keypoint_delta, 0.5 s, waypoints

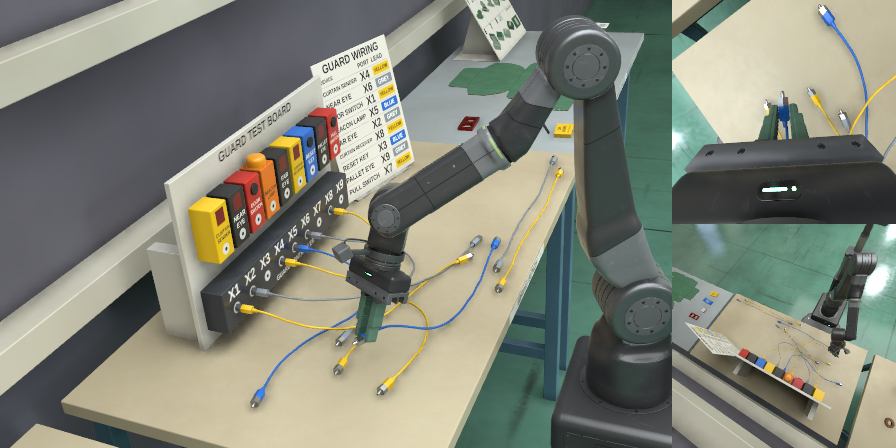R -28 808 1140, -29 93 -23, -61 1 79, 15. Base. Camera 914, -5 46 89, 100 10 0

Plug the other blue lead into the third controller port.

R443479614460501559500500544 B500500500
